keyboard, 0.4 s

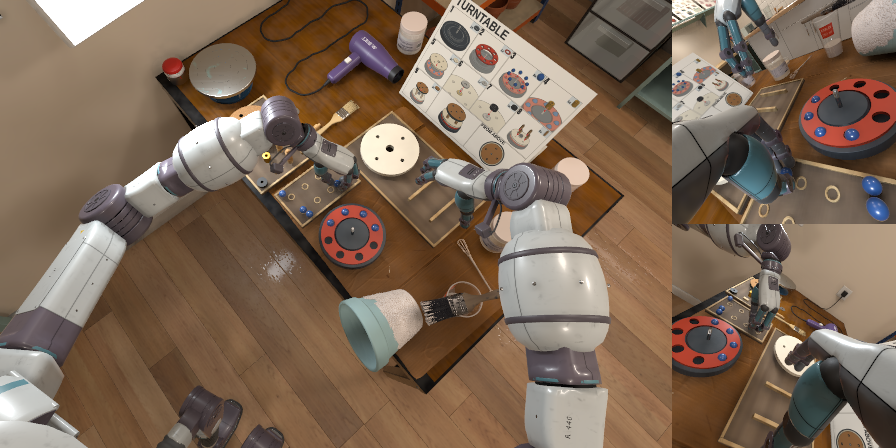R 239 792 345, 0 100 0, -61 0 80, 119, tips 21 -14 151, 30 130 153, 6 130 154. L -8 902 448, 4 100 -2, -99 4 13, 9, tips 21 -41 154, 34 -70 155, 9 -72 155. Base. Camera 1695, -1 94 34, 100 1 0

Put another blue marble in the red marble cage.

L> a13 f1 s9 q11 j2 x9
